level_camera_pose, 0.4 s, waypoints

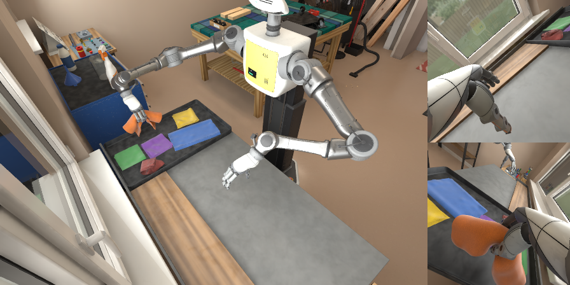R -484 909 1113, 4 100 2, 59 0 -81, 16, tips 16 33 135, 25 65 136, 6 65 136, -11 59 132. L 36 909 651, -15 98 -8, 88 17 45, 98, tips 9 6 134, 25 -109 135, 7 -108 135, -11 -109 131. Base. Camera 1061, -5 72 70, 100 7 0
R379727528504600502559500419016t500500500i500500500m500500500r500500500 L509727413485598492588517545098t500500500i500500500m500500500r500500500 B500500500

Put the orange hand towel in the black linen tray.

R379734528507600506562500421001t500503499i499498499m500498500r500499500 L509727413484598492588517545099i500499500
